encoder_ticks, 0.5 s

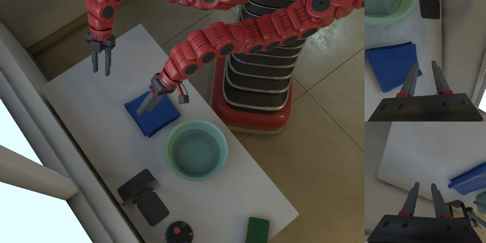R joints 50 14 28 22 75 -36 -32, 395 -634 95, 47 -9 -88, 18 98 0, 32. L joints -55 21 -4 13 -14 -24 -77, 521 -462 110, 46 -50 -74, 50 -54 67, 34. Torso joints 691. Camera 883 -289 1169, -30 -4 -95, -14 99 0
2617,2204,2371,2300,2900,1642,1683,32,1419,2289,2002,2192,1893,1773,1175,34,691

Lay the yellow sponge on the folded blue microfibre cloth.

2617,2204,2371,2300,2900,1643,1684,32,1429,2275,2008,2227,1895,1746,1218,74,691
